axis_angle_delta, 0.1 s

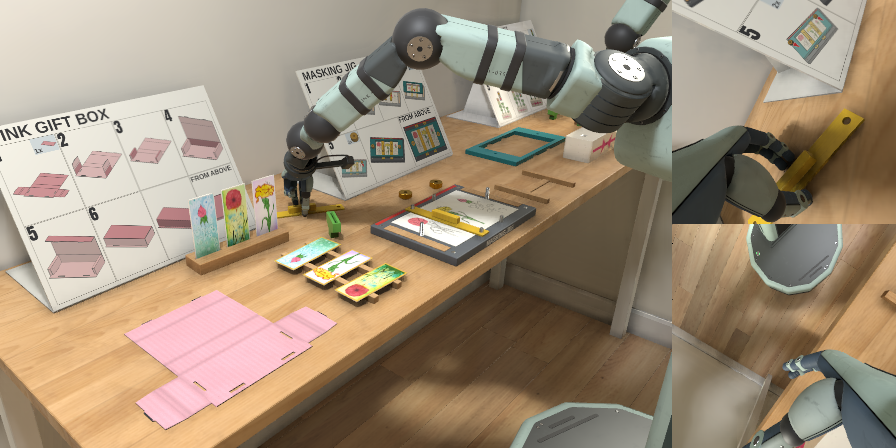R 339 -273 121, 0 -93 -37, 0 37 -93, 81, tips 12 -10 103, 20 89 104, 5 90 105, -8 34 55. L 507 545 15, 0 0 -100, -99 17 0, 33, tips 13 -16 104, 20 -62 105, 5 -62 105, -8 -34 55. Base. Camera -576 1011 531, 81 -41 -43, -45 -89 0

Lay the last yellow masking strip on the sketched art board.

right position: 0.0 0.0 0.0; gripper: 8.0; thumb: 0.0 0.0 0.0; index: 0.0 0.0 0.0; middle: 0.0 0.0 0.0; ring: 0.0 0.0 0.0
left position: 0.0 -0.1 0.1; gripper: 3.2; thumb: 0.0 -0.2 0.0; index: 0.0 0.1 0.0; middle: 0.0 0.1 0.0; ring: 0.0 0.0 0.0
base: 0.0 0.0 0.0
